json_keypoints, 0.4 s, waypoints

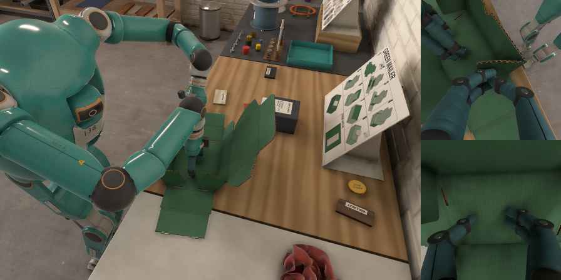R 466 -17 19, 1 1 -100, -7 100 1, 50, tips 0 -34 145, 12 33 146, -12 33 147. L 416 121 57, -7 -51 -86, -85 48 -22, 0, tips 0 2 142, 12 1 145, -12 0 144. Base. Camera 631 -620 742, -14 71 -70, 98 20 1
{"right": {"points": [465.2, -18.2, 139.4, 468.4, -52.1, 19.2, 463.2, 17.2, 19.6], "thumb": [0.0, -33.9, 145.5], "index": [11.5, 32.5, 146.4], "middle": [-11.5, 33.0, 146.6]}, "left": {"points": [423.5, 182.2, 159.9, 407.1, 126.2, 54.6, 424.1, 116.6, 59.0], "thumb": [0.0, 2.0, 142.5], "index": [11.5, 0.6, 144.6], "middle": [-11.5, 0.4, 144.4]}, "base": [0.0, 0.0, 0.000]}

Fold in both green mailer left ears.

{"right": {"points": [467.2, -17.8, 129.3, 469.1, -55.3, 9.4, 464.4, 19.3, 9.3], "thumb": [0.0, -34.2, 146.1], "index": [11.5, 39.1, 147.6], "middle": [-11.5, 37.7, 147.6]}, "left": {"points": [423.9, 170.6, 157.0, 406.0, 114.3, 52.0, 421.1, 102.5, 57.6], "thumb": [0.0, -19.2, 128.7], "index": [11.5, 18.3, 134.3], "middle": [-11.5, 18.1, 134.0]}}
